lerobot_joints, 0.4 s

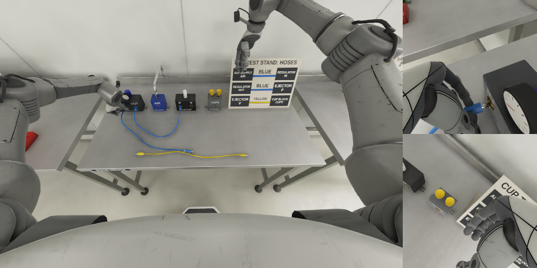R joints 84 44 -62 51 -96 93 -159, 725 -200 1166, -51 -2 -86, 86 4 -52, 43, tips 14 21 134, 25 80 135, 7 80 135, -11 81 131. L joints 71 56 -101 54 -103 50 -53, 744 481 881, 35 -22 -91, 2 -97 25, 1, tips 18 -39 122, 20 -63 122, 7 -49 68, -11 -46 60. Torso joints 821. Base. Camera 129 0 1508, 56 -1 -83, -2 -100 0
{"right_j1.pos": 84.2, "right_j2.pos": 43.8, "right_j3.pos": -62.2, "right_j4.pos": 50.9, "right_j5.pos": -96.2, "right_j6.pos": 93.4, "right_j7.pos": -159.1, "right_grip.pos": 41, "right_thumb_x.pos": 13.8, "right_thumb_y.pos": 21.2, "right_thumb_z.pos": 134.0, "right_index_x.pos": 25.3, "right_index_y.pos": 79.8, "right_index_z.pos": 135.3, "right_middle_x.pos": 6.7, "right_middle_y.pos": 80.2, "right_middle_z.pos": 134.9, "right_ring_x.pos": -11.2, "right_ring_y.pos": 80.5, "right_ring_z.pos": 131.0, "left_j1.pos": 70.9, "left_j2.pos": 56.1, "left_j3.pos": -101.0, "left_j4.pos": 53.5, "left_j5.pos": -103.3, "left_j6.pos": 50.4, "left_j7.pos": -53.5, "left_grip.pos": 1, "left_thumb_x.pos": 17.8, "left_thumb_y.pos": -39.2, "left_thumb_z.pos": 121.8, "left_index_x.pos": 20.3, "left_index_y.pos": -63.1, "left_index_z.pos": 122.1, "left_middle_x.pos": 7.2, "left_middle_y.pos": -48.8, "left_middle_z.pos": 67.6, "left_ring_x.pos": -10.8, "left_ring_y.pos": -46.5, "left_ring_z.pos": 59.7, "t1.pos": 820.9, "forward.pos": 0.0, "left.pos": 0.0, "turn_left.pos": 0.0}

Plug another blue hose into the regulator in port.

{"right_j1.pos": 84.3, "right_j2.pos": 43.5, "right_j3.pos": -62.2, "right_j4.pos": 50.2, "right_j5.pos": -96.3, "right_j6.pos": 93.4, "right_j7.pos": -159.4, "right_grip.pos": 41, "right_thumb_x.pos": 13.4, "right_thumb_y.pos": 20.9, "right_thumb_z.pos": 133.9, "right_index_x.pos": 25.3, "right_index_y.pos": 79.3, "right_index_z.pos": 135.4, "right_middle_x.pos": 6.8, "right_middle_y.pos": 79.5, "right_middle_z.pos": 135.0, "right_ring_x.pos": -11.1, "right_ring_y.pos": 80.0, "right_ring_z.pos": 131.3, "left_j1.pos": 70.6, "left_j2.pos": 55.1, "left_j3.pos": -100.6, "left_j4.pos": 51.6, "left_j5.pos": -102.6, "left_j6.pos": 50.4, "left_j7.pos": -54.9, "left_grip.pos": 0, "left_thumb_x.pos": 20.3, "left_thumb_y.pos": -66.5, "left_thumb_z.pos": 108.6, "left_index_x.pos": 24.6, "left_index_y.pos": -38.6, "left_index_z.pos": 106.0, "left_middle_x.pos": 7.2, "left_middle_y.pos": -48.7, "left_middle_z.pos": 67.3, "left_ring_x.pos": -10.8, "left_ring_y.pos": -47.0, "left_ring_z.pos": 59.1, "t1.pos": 820.9, "forward.pos": 0.1, "left.pos": 0.0, "turn_left.pos": 0.0}
